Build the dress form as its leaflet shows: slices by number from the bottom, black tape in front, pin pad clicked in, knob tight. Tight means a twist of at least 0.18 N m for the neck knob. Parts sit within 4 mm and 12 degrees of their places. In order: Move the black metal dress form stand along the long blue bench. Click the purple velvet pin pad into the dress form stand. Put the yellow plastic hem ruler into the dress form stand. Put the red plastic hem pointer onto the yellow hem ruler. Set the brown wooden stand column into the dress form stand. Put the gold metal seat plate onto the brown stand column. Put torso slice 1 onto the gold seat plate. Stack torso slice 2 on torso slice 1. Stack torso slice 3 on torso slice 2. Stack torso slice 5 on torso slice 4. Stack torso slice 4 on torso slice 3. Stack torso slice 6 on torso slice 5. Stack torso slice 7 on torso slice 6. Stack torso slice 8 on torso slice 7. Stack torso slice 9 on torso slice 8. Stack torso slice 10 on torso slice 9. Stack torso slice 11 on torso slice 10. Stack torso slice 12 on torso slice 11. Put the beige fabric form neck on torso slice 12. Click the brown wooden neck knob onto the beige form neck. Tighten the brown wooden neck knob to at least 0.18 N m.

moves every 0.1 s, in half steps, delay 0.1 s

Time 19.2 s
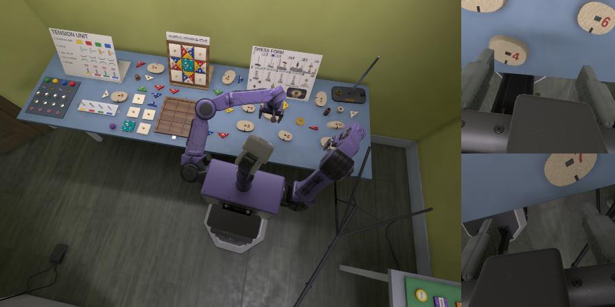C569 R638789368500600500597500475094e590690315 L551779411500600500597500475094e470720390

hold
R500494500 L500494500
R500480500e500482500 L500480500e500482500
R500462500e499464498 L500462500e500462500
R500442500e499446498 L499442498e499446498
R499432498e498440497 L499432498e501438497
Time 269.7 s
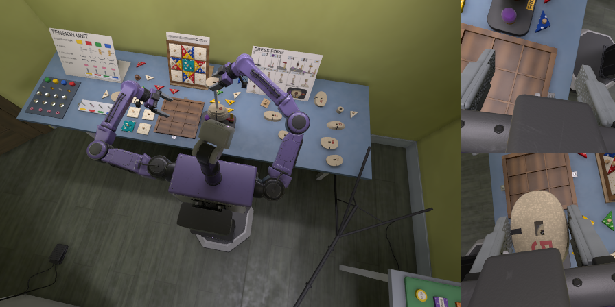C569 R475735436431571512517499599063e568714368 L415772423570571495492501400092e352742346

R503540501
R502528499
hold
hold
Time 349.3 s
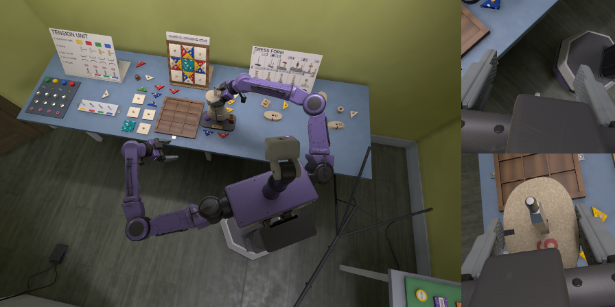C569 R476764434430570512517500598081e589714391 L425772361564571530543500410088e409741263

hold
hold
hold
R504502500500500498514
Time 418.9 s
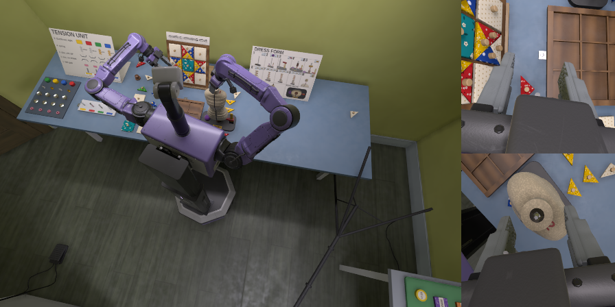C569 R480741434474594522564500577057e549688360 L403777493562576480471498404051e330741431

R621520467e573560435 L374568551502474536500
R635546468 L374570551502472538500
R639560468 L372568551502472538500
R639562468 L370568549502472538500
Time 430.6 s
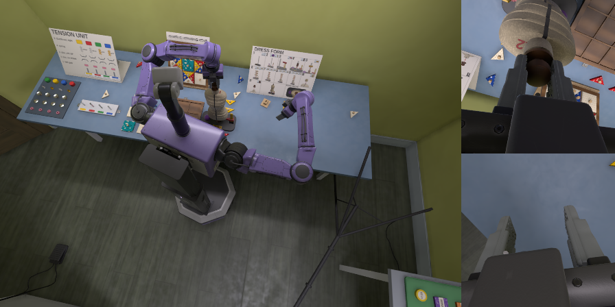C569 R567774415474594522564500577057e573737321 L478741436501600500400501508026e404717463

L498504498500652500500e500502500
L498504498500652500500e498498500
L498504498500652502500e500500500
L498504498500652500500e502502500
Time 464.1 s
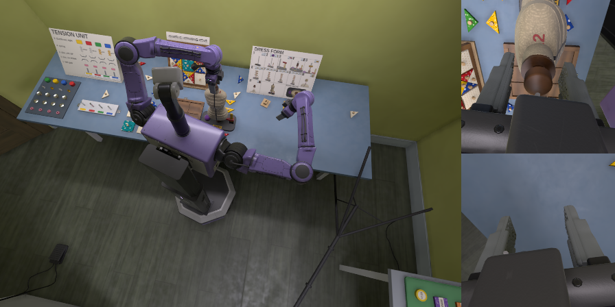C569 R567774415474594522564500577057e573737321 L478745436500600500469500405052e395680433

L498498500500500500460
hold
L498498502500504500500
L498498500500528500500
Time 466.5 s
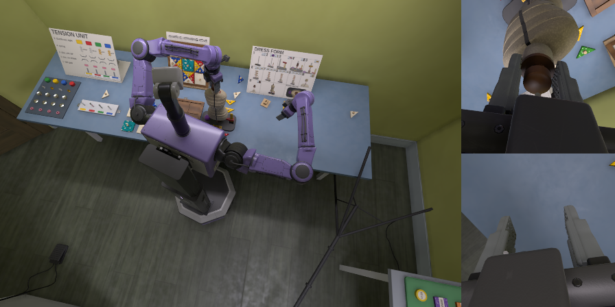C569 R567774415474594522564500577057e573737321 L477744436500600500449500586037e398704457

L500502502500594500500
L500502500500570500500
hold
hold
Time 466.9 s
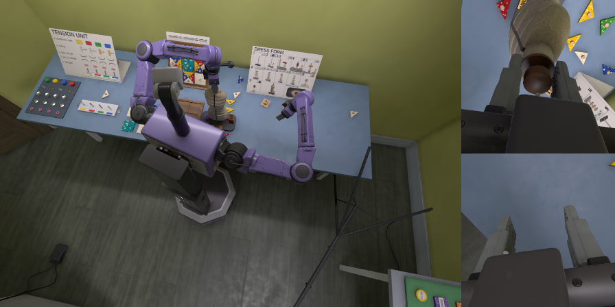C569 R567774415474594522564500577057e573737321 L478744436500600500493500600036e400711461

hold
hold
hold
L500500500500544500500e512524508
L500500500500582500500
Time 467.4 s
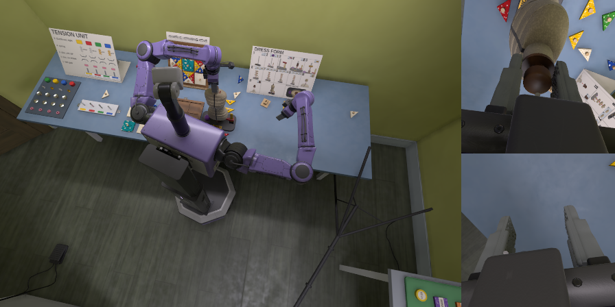C569 R567774415474594522564500577057e573737321 L478744436500600500497500600035e401712461

L500500500500584500500
L500500500500558500500
hold
hold
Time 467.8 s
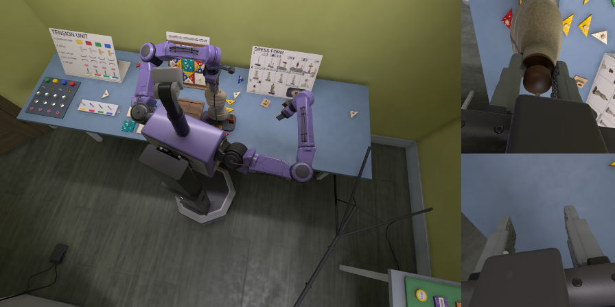C569 R567774415474594522564500577057e573737321 L478744436500600500532500595035e403717463

hold
hold
L498500500500546500500
L500500500500582500500e520536509
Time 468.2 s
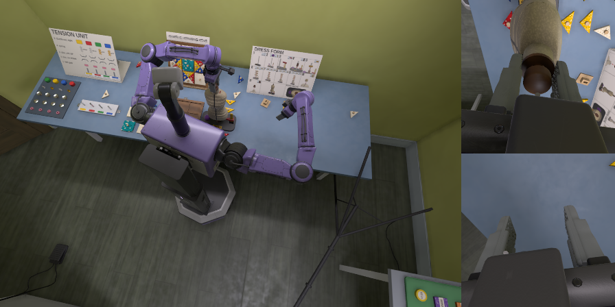C569 R567774415474594522564500577057e573737321 L478744436500600500536500593036e403717463

L500500500500584500500
L500500500500558500500
hold
hold
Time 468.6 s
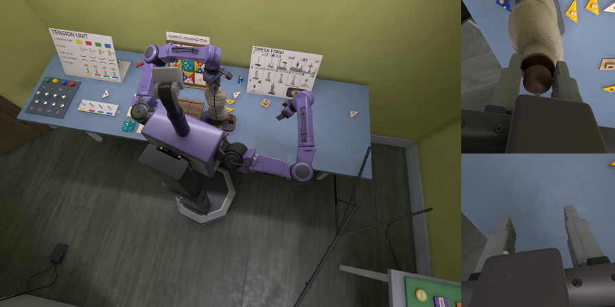C569 R567774415474594522564500577057e573737321 L478744436500600500566500575036e405721464

hold
hold
L498500500500502500520
hold
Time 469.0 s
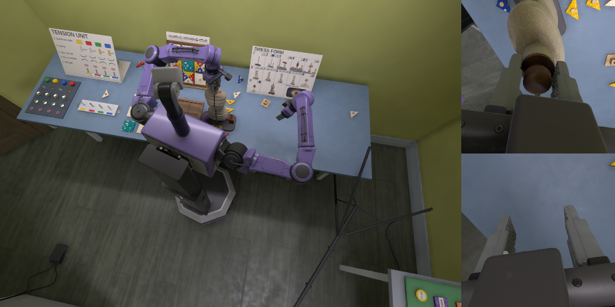C569 R567774415474594522564500577057e573737321 L478744436500600500569500572036e406722464

hold
hold
L500494500
L500466500
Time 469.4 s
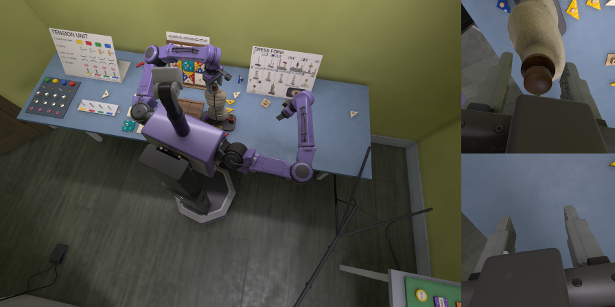C569 R567774415474594522564500577057e573737321 L477744436500600500570500571056e406722464

L496434500
L472416505
L439418511
L401440520
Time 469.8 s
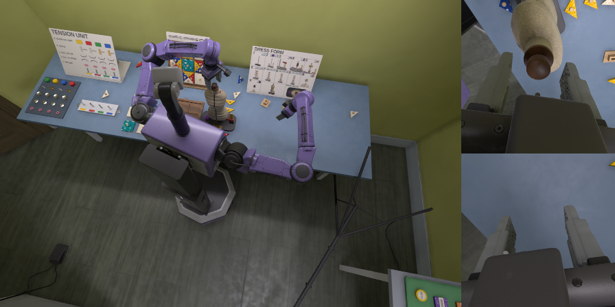C569 R567774415474594522564500577057e573737321 L476736436500600500570500571056e405716462

L373466527e376486499
L357486530e360506498
L353498530
L363500526
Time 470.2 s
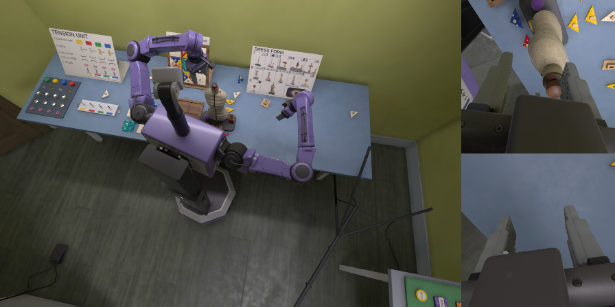C569 R567774415474594522564500577057e573737321 L460730439501600500570499571056e388712461

L383502521
L419500513
hold
L482502503
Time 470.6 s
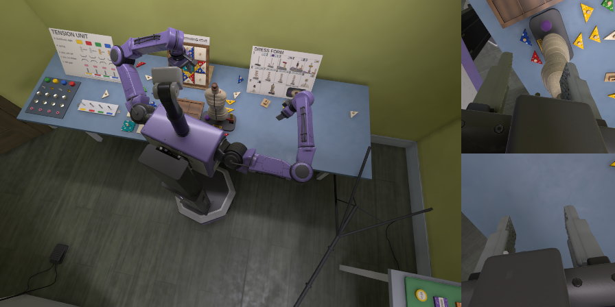C569 R567774415474594522564500577057e573737321 L440730443501600500570499571056e369714458

L496502502
hold
hold
hold
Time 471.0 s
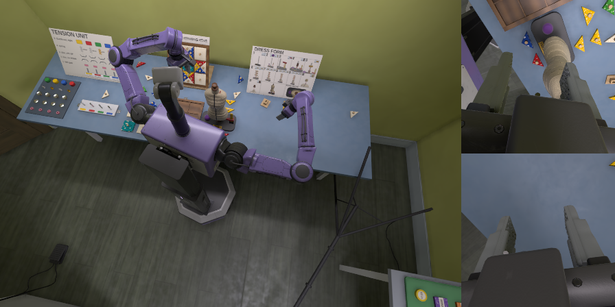C569 R567774415474594522564500577057e573737321 L439730443500600500570500571056e367714457

hold
hold
hold
hold
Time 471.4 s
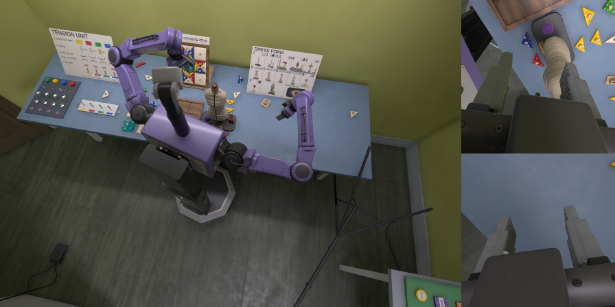C569 R567774415474594522564500577057e573737321 L439730443500600500570500571056e367714457

hold
hold
hold
hold
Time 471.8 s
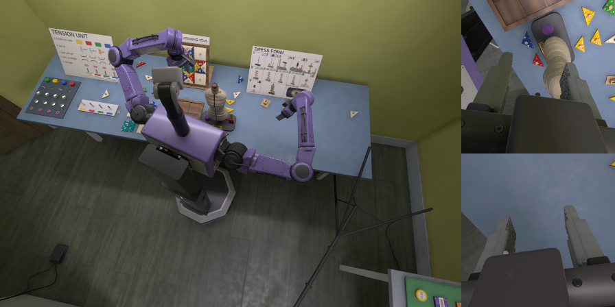C569 R567774415474594522564500577057e573737321 L439730443500600500570500571056e367714457

done
